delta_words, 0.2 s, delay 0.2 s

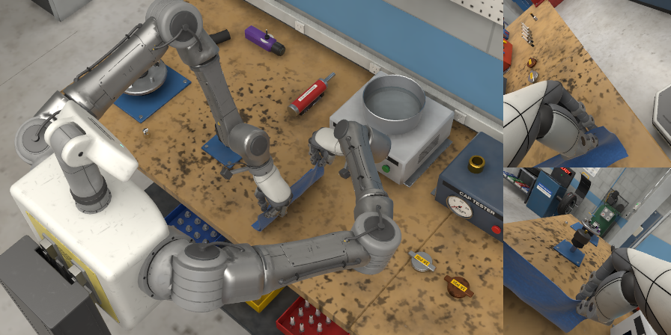R 63 1598 1203, -18 97 16, -73 -24 64, 0, tips 17 41 135, 24 54 136, 6 53 135, -11 51 131. L -74 1597 1047, -19 97 16, -73 -25 64, 0, tips 17 -40 134, 25 -55 135, 7 -56 134, -11 -52 132. Camera 2597, -6 80 60, 100 7 0

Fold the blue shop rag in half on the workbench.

R right 56 down 57 near 49 tipleft 1 open 1t502519493i497487495m500495497r500501500 L right 56 down 58 near 50 tipaway 1 open 1t502482493i498510496m500504498r500501499
